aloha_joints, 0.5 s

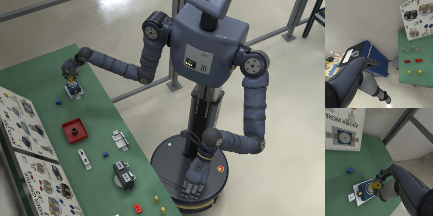R joints 3 6 70 105 -6 -74 10, 227 -657 112, 2 0 -100, 17 -99 1, 17, tips 15 30 124, 25 61 126, 5 63 126, -10 42 57, -22 42 52. L joints 34 22 -19 114 20 -102 27, 555 199 304, 0 0 -100, -100 0 0, 96, tips 15 12 123, 21 -106 124, 4 -106 125, -13 -107 122, -28 -104 102. Torso joints 938. Base. Camera 1194 387 1658, -53 -27 -80, -48 88 2
[0.592, 0.392, -0.340, 1.993, 0.356, -1.788, 0.464, 1.00, 0.015, 0.012, 0.123, 0.021, -0.106, 0.124, 0.004, -0.106, 0.125, -0.013, -0.107, 0.122, -0.028, -0.104, 0.102, 0.047, 0.098, 1.230, 1.834, -0.100, -1.296, 0.167, 0.18, 0.015, 0.030, 0.124, 0.025, 0.061, 0.126, 0.005, 0.063, 0.126, -0.010, 0.042, 0.057, -0.022, 0.042, 0.052, 0.938, 0.000, 0.000, 0.000]

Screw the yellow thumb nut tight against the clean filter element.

[0.591, 0.392, -0.339, 1.996, 0.358, -1.791, 0.465, 1.00, 0.015, 0.012, 0.123, 0.021, -0.106, 0.124, 0.004, -0.106, 0.125, -0.013, -0.107, 0.122, -0.028, -0.104, 0.102, 0.469, 0.120, 1.271, 1.573, -0.995, -1.508, 1.072, 0.02, 0.019, 0.060, 0.112, 0.021, 0.044, 0.119, 0.005, 0.047, 0.118, -0.010, 0.042, 0.057, -0.021, 0.041, 0.052, 0.938, 0.000, 0.000, 0.000]
